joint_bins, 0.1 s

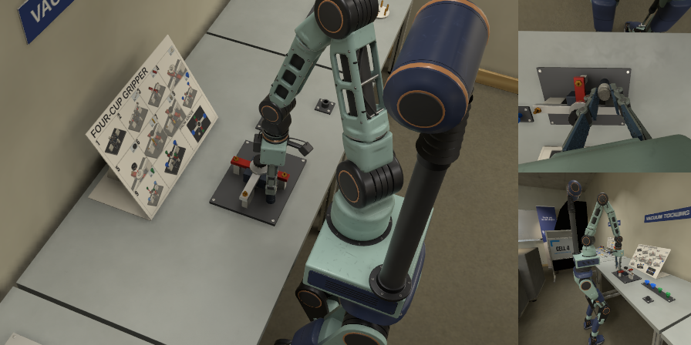R joints 38 20 13 144 -16 17 -26, 286 -120 85, 0 0 -100, -28 96 0, 26. Torso joints 387. Base. Camera -70 937 1424, 23 -61 -76, -92 -39 4

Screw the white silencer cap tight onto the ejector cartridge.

118 128 118 128 140 127 157 0 128 128 128 128
